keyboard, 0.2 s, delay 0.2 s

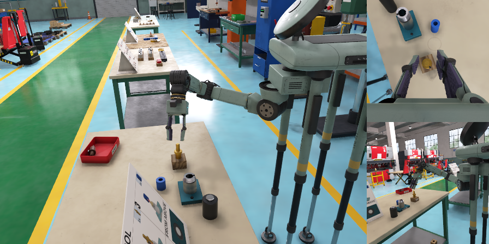R -55 557 1015, -9 86 -50, -98 2 22, 41. Base. Camera 702, -2 44 90, 100 4 0

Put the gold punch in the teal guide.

> f22 w1 k3 q7
